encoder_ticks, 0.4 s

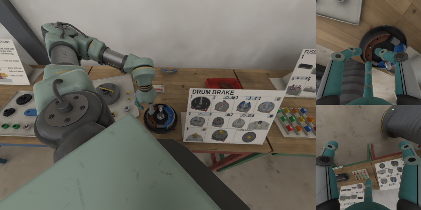R joints -10 123 25 108 -91 110 83, 362 -405 458, 0 0 -100, 0 100 0, 142, tips 0 -82 147, 71 41 147, -71 41 147. L joints 88 83 -111 139 -134 90 48, 279 362 145, 0 0 -100, 96 28 0, 36, tips 0 26 147, 23 -13 147, -23 -13 147. Torso joints 489. Base. Head 48 54. Camera 72 55 675, 39 44 -81, 74 -67 0
1935,3445,2330,3278,1010,3305,2990,142,0,-82,147,71,41,147,-71,41,147,3053,2989,784,3631,522,3069,2599,36,0,26,147,23,-13,147,-23,-13,147,489,0,0,2048,2593,2662

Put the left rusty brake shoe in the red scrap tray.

1935,3445,2329,3279,1010,3305,2991,142,0,-82,147,71,41,147,-71,41,147,2988,2969,760,3606,476,2999,2645,36,0,26,147,23,-13,147,-23,-12,147,489,0,0,2048,2593,2662
